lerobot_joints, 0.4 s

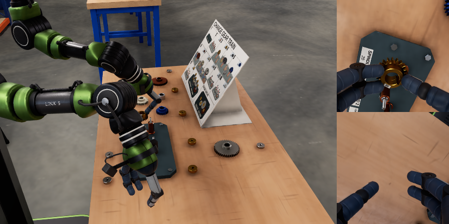R joints 19 -5 105 -24 -67 -143, 454 -395 127, 0 0 -100, -59 81 0, 40, tips 0 -29 145, 12 28 147, -12 28 146. L joints -35 0 92 -32 -66 -124, 463 19 80, 1 0 -100, 97 24 1, 21, tips 0 19 129, 12 -19 131, -12 -18 131. Torso joints 845. Base. Camera 469 -949 698, 7 84 -53, 99 -10 -2
{"right_j1.pos": 19.2, "right_j2.pos": -4.7, "right_j3.pos": 104.5, "right_j4.pos": -23.6, "right_j5.pos": -67.1, "right_j6.pos": -142.6, "right_grip.pos": 32, "right_thumb_x.pos": 0.0, "right_thumb_y.pos": -28.7, "right_thumb_z.pos": 145.0, "right_index_x.pos": 11.5, "right_index_y.pos": 28.4, "right_index_z.pos": 146.5, "right_middle_x.pos": -11.5, "right_middle_y.pos": 28.0, "right_middle_z.pos": 146.0, "left_j1.pos": -35.1, "left_j2.pos": -0.3, "left_j3.pos": 91.8, "left_j4.pos": -32.4, "left_j5.pos": -65.7, "left_j6.pos": -124.2, "left_grip.pos": 17, "left_thumb_x.pos": 0.0, "left_thumb_y.pos": 19.4, "left_thumb_z.pos": 129.5, "left_index_x.pos": 11.5, "left_index_y.pos": -19.2, "left_index_z.pos": 130.8, "left_middle_x.pos": -11.5, "left_middle_y.pos": -18.0, "left_middle_z.pos": 130.8, "t1.pos": 844.9, "forward.pos": 0.0, "left.pos": 0.0, "turn_left.pos": 0.0}

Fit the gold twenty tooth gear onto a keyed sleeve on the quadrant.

{"right_j1.pos": 19.2, "right_j2.pos": -4.7, "right_j3.pos": 104.5, "right_j4.pos": -23.6, "right_j5.pos": -67.1, "right_j6.pos": -142.5, "right_grip.pos": 32, "right_thumb_x.pos": 0.0, "right_thumb_y.pos": -28.8, "right_thumb_z.pos": 145.0, "right_index_x.pos": 11.5, "right_index_y.pos": 28.7, "right_index_z.pos": 146.5, "right_middle_x.pos": -11.5, "right_middle_y.pos": 27.9, "right_middle_z.pos": 146.1, "left_j1.pos": -34.3, "left_j2.pos": 0.7, "left_j3.pos": 92.9, "left_j4.pos": -29.9, "left_j5.pos": -62.5, "left_j6.pos": -130.6, "left_grip.pos": 11, "left_thumb_x.pos": 0.0, "left_thumb_y.pos": 14.9, "left_thumb_z.pos": 127.4, "left_index_x.pos": 11.5, "left_index_y.pos": -14.7, "left_index_z.pos": 128.9, "left_middle_x.pos": -11.5, "left_middle_y.pos": -14.6, "left_middle_z.pos": 129.4, "t1.pos": 844.9, "forward.pos": 0.0, "left.pos": 0.0, "turn_left.pos": 0.0}
